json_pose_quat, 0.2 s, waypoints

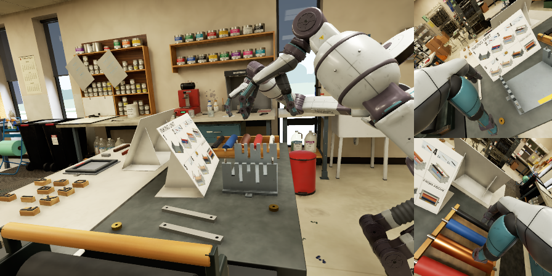R 832 -160 220, -4 0 -100, 100 0 -4, 74, tips 22 10 153, 30 105 155, 6 105 154. L 641 445 298, 0 0 -100, -100 0 0, 119, tips 21 14 152, 30 -130 154, 6 -130 154. Base. Camera 615 1222 401, 28 -93 -22, -96 -27 -8
{"right": {"position": [0.832, -0.160, 0.220], "rotation": [0.015, -0.707, -0.707, 0.016], "gripper": 0.074, "thumb": [0.022, 0.010, 0.153], "index": [0.030, 0.105, 0.155], "middle": [0.006, 0.105, 0.154]}, "left": {"position": [0.641, 0.445, 0.298], "rotation": [0.001, 0.707, -0.708, -0.001], "gripper": 0.119, "thumb": [0.021, 0.014, 0.152], "index": [0.030, -0.130, 0.154], "middle": [0.006, -0.130, 0.154]}, "base": [0.000, 0.000, 0.000]}

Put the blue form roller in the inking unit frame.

{"right": {"position": [0.864, -0.168, 0.177], "rotation": [0.019, -0.707, -0.707, 0.021], "gripper": 0.066, "thumb": [0.022, 0.014, 0.153], "index": [0.030, 0.101, 0.155], "middle": [0.006, 0.104, 0.154]}, "left": {"position": [0.642, 0.449, 0.298], "rotation": [0.000, 0.707, -0.707, 0.000]}}
